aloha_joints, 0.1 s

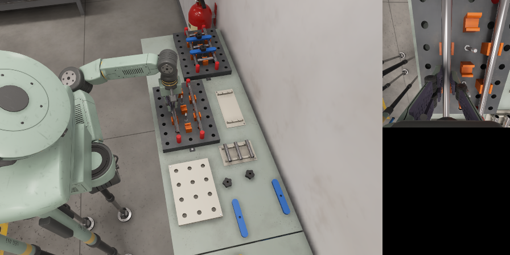R joints -104 108 70 112 66 101 76, 525 285 95, 0 0 -100, 100 0 0, 15. Torso joints 581. Base. Camera 462 -431 1006, 11 54 -84, 98 -20 0
[-1.815, 1.880, 1.224, 1.961, 1.146, 1.754, 1.331, 0.12, 0.581, 0.000, 0.000, 0.000]

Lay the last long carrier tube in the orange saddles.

[-1.815, 1.881, 1.226, 1.959, 1.146, 1.753, 1.332, 0.00, 0.580, 0.000, 0.000, 0.000]
